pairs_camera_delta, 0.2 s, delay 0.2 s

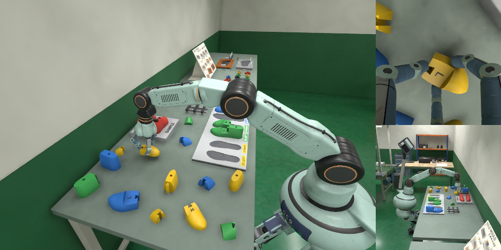R -193 105 869, -13 83 55, 99 15 1, 45, tips 0 -25 144, 30 13 146, -30 13 146. Base. Camera 598, -1 -84 -54

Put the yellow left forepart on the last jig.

position x=+57 y=-20 z=-17 rotation rx=+2.3 ry=-21.9 rz=-16.8 grip=-15 thumb thumb_x=+0 thumb_y=+3 thumb_z=-1 index index_x=-17 index_y=-4 index_z=-5 middle middle_x=+17 middle_y=-4 middle_z=-5 | base forward=+0 left=+0 turn_left=+0.0
